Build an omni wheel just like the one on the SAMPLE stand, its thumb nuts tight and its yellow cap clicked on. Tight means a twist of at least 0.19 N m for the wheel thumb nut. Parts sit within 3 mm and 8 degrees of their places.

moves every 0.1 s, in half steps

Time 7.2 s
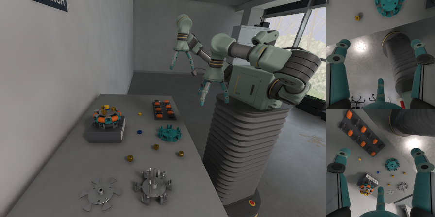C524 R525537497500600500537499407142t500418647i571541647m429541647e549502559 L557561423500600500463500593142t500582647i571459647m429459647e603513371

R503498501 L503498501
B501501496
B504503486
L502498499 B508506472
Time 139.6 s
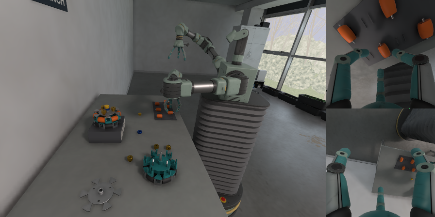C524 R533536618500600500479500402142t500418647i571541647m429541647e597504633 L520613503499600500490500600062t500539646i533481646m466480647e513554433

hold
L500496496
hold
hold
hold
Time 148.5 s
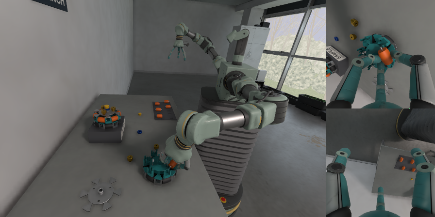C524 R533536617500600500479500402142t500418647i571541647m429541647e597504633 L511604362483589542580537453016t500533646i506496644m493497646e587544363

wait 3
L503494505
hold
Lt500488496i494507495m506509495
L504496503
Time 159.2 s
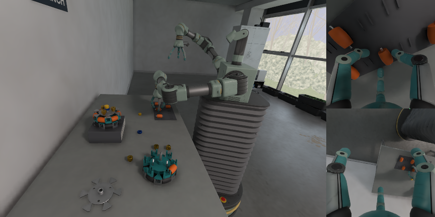C524 R533536618500600500479500402142t500418647i571541647m429541647e597504633 L497621521500600500511500401056t500536647i531482647m469482647e513569453

Lt500495500i495503500m505503500
Lt500495500i495503500m505503500
Lt500498500i495503500m505503500
Lt500501500i495503500m505503500
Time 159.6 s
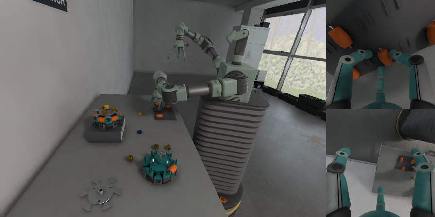C524 R533536618500600500479500402142t500418647i571541647m429541647e597504633 L497621521500600500511500401045t500532647i526485647m475486647e513569453

Lt500501500i495503500m505503500
Li495503500m505503500
Li495503500m505503500
Li495503500m505503500
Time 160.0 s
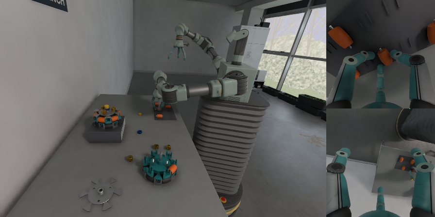C524 R533536618500600500479500402142t500418647i571541647m429541647e597504633 L497621521500600500511500401037t500533647i520488647m480489647e513569453

Li495503500m505503500
Li495503500m505503500
Li495503500m505503500
Li495503500m505503500
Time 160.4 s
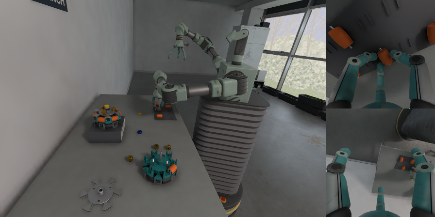C524 R533536618500600500479500402142t500418647i571541647m429541647e597504633 L497621521500600500511500401028t500533647i515491647m486492647e513569453

Li495503500m505503500
Lt500499499i497502499m503501499
Lt500494498i495503496m506503496
Lt500490497i491505494m510506493
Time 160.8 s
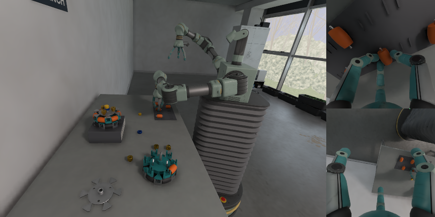C524 R533536618500600500479500402142t500418647i571541647m429541647e597504633 L497621521500600500511500401021t500533646i510494646m490494646e513569453

Lt500487496i489507492m511508492
Li492506495m508508494
Lm506507496
Li494506496
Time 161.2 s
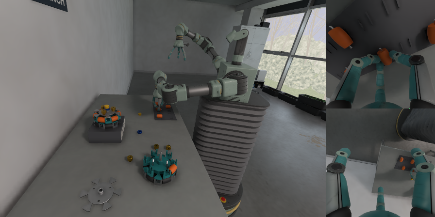C524 R533536618500600500479500402142t500418647i571541647m429541647e597504633 L497621521500600500511500401015t500531646i507495644m494495644e513569453

hold
Lm506508496
hold
hold
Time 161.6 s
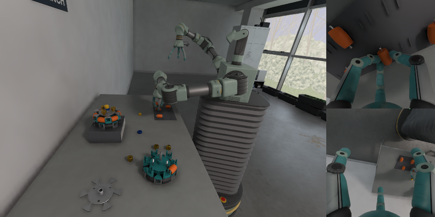C524 R533536618500600500479500402142t500418647i571541647m429541647e597504633 L497621521500600500511500401015t500531646i507495644m494495645e513569453

L502480495
L504464489501504502500t500488496i495507496m505508496
L508454461498510501500
L513458430496518502500
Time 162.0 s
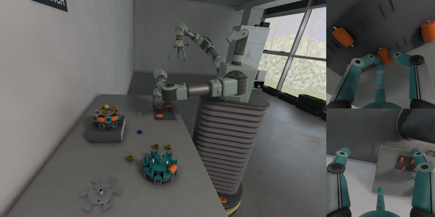C524 R533537618500600500479500402142t500418647i571541647m429541647e597504633 L497617520500600500510500400015t500531646i507495644m494495645e513566451

L518464389494526501500
L521468366491534500500
L524472354488536499500t500487496i495507497m504508496
L524476349488538499500
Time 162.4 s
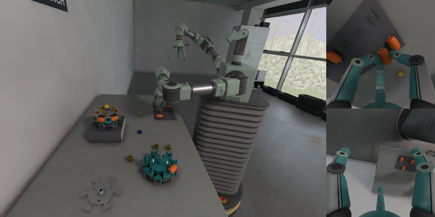C524 R533536618500600500479500402142t500418647i571541647m429541647e597504633 L500611499498600495491495401015t500531646i507495644m494495645e514559433

L526478350488538499500
L526480348490538498500
L526480348489538496500i496507496m503509496
L526482348489538496500
